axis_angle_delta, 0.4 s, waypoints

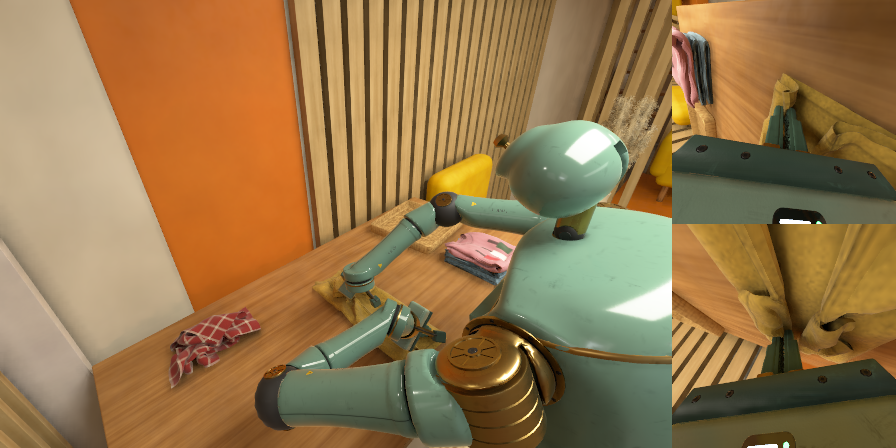R 625 -30 798, 58 -42 -69, 0 85 -52, 3. L 348 -35 788, 0 -69 -73, 0 73 -69, 5. Base. Camera 37 504 1477, 67 -55 -50, -66 -75 -6

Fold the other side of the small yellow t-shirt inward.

right position: 0.0 0.1 -0.2; rotation: -0.55 -0.08 0.83 0.3; gripper: 0.1
left position: 0.0 0.0 -0.1; rotation: -0.85 0.51 0.09 0.3; gripper: 0.7
base: 0.0 -0.1 0.0
